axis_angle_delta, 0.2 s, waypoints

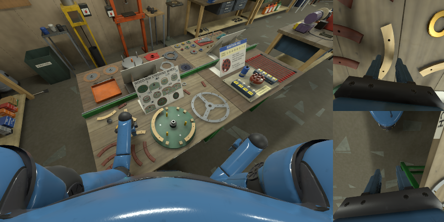R 269 -441 102, 1 -1 -100, 77 64 0, 40. L 448 244 35, 0 0 -100, 93 37 0, 40. Base. Camera 100 -1 848, 55 -1 -83, -2 -100 0

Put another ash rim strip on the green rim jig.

right position: 0.0 0.0 0.0
left position: 0.0 0.1 -1.9; rotation: 0.08 -0.97 0.23 0.1
base: 0.0 0.0 0.0
